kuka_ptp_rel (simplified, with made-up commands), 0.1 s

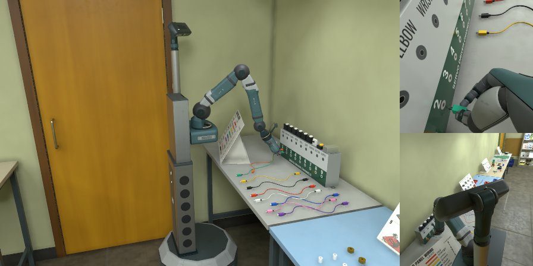R joints 20 40 127 -19 101, 545 -143 59, 69 38 -62, -9 -80 -59, 0, tips 15 37 122, 16 57 123, 7 45 62. Torso joints 716. Base. Camera -444 -1901 812, 24 93 -30, 97 -26 -3

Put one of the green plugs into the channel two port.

PTP_REL {A1 0.02, A2 0.22, A3 -0.18, A4 -0.28, A5 -0.05}
